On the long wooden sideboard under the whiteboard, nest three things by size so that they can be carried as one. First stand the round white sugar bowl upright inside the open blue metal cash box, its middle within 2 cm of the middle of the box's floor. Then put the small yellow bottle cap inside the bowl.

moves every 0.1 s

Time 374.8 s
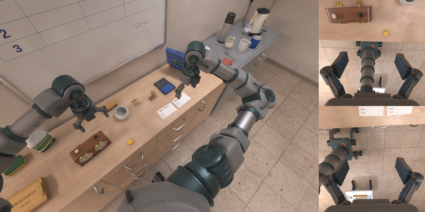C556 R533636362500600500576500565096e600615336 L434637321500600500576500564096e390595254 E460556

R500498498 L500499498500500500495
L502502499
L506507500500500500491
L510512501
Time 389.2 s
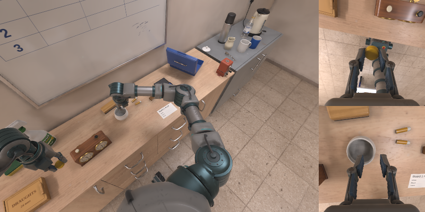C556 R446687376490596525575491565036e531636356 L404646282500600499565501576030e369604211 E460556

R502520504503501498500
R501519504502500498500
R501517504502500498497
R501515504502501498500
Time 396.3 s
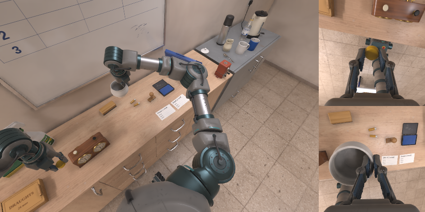C556 R458637378497595531575482563007e541606361 L405648283500600500565500576030e372605214 E460556

R505499503499500501500 B500469500
B500463501
B500459501
B500455500
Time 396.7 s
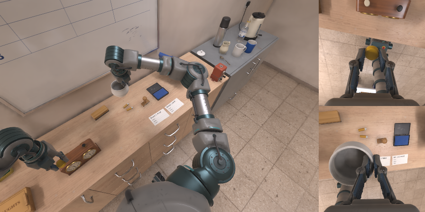C556 R459637378496595530575483564007e539606360 L405648283500600499565500576030e371605213 E460556

B500450500
B500445500
B500441500
B500438500
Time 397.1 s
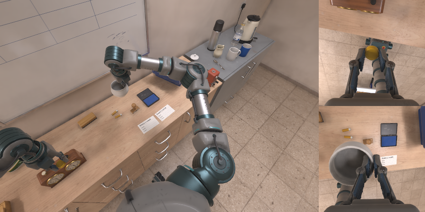C556 R458637378496595530575483563007e539606360 L405648283500600499565500576030e371605213 E460556

B500435501
B500433501
B500431500
B500430500
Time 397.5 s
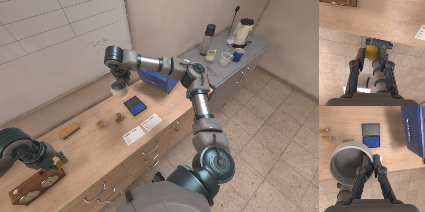C556 R458637378496595530575483564007e541606362 L404648283500600499565501576030e373605215 E460556

B500429500
B500428500
B500427500
B500428501
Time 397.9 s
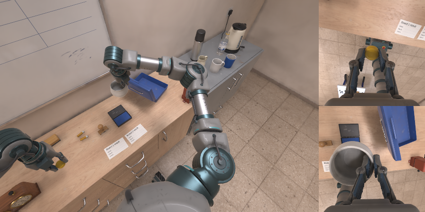C556 R458637378496595530575483564007e538606359 L404648282500600499565500576030e369605212 E460556

B500429501
B500431500
B500432500
B500435500
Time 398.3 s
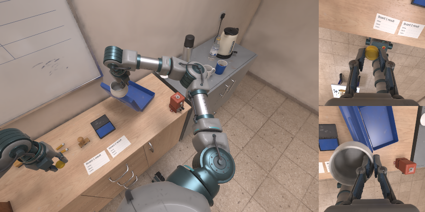C556 R457637377496595530575483564007e537606359 L404648282500600499565501576030e369605211 E460556

B500438500
B500441500
B500444500
B500448501
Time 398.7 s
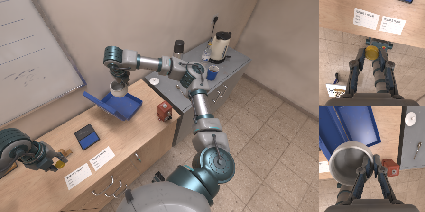C556 R457638377496595530575483564007e536606358 L403648282500600499565501576030e368605211 E460556

B500453501
B500457500
B500462500
B500468500
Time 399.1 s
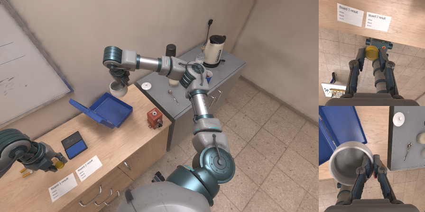C556 R457638377496595530575483564007e537606359 L403648282500600499565501576030e369605211 E460556

B500473500
B500478500
B500484500
B500490500
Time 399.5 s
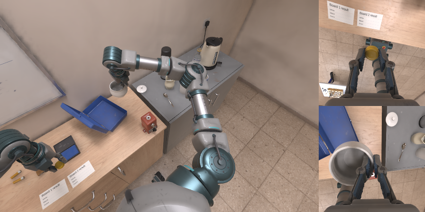C556 R456638377496595530575483564007e535606358 L403648281500600499565501576030e368605210 E460556

hold
hold
hold
hold
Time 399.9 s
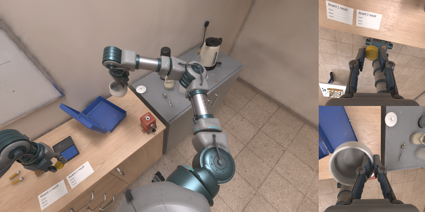C556 R457637377496595530575483564007e536606358 L403648281500600499565501576030e368605210 E460556

hold
hold
hold
hold
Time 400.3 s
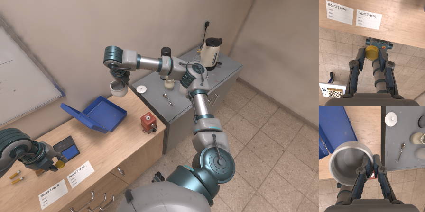C556 R457637377496595530575483564007e537606359 L404648282500600499565501576030e369605211 E460556

hold
hold
R496499499
R492501500
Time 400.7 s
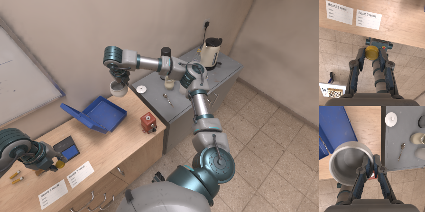C556 R457638378496595530575483564007e536606359 L404648282500600499565501576030e369605211 E460556

R488502500
R485503500
R482505500
R481506501
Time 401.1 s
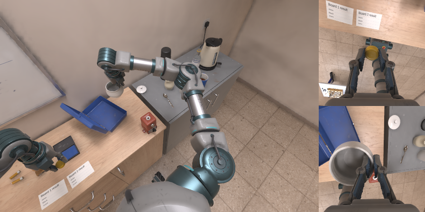C556 R451640378496595530575483564007e530607358 L404648282500600499565501576030e369605211 E460556

R479508500
R477510500
R476513500
R475515501
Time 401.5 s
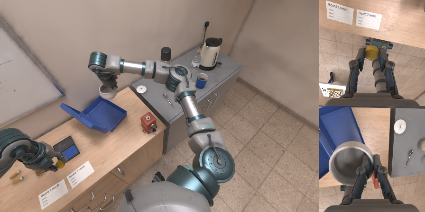C556 R440646379497595530575483563007e520608356 L404648282500600499565501576030e369605211 E460556

R475519501
R476522500
R479525500
R481528500
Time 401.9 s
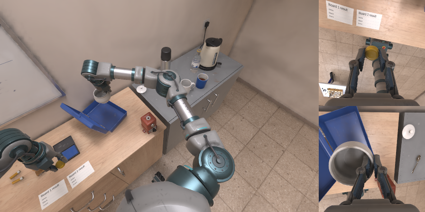C556 R430655380497595530575483563007e510613353 L404648282500600499565501576030e369605211 E460556

R484530500
R488531500
R491532499
R493531499
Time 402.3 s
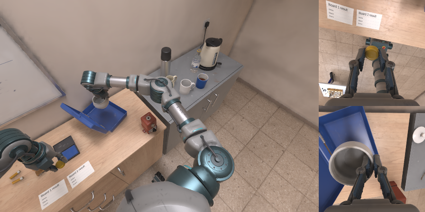C556 R422671380497595530575483563007e504620350 L404648282500600499565501576030e369605211 E460556

R495530500
R496529500
R498527501
R499525500
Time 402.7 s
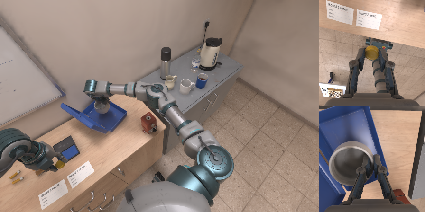C556 R420685381497595530575483563007e501626348 L404648282500600499565501576030e369605211 E460556

R500523499
R501521499
R501518498
R501515499
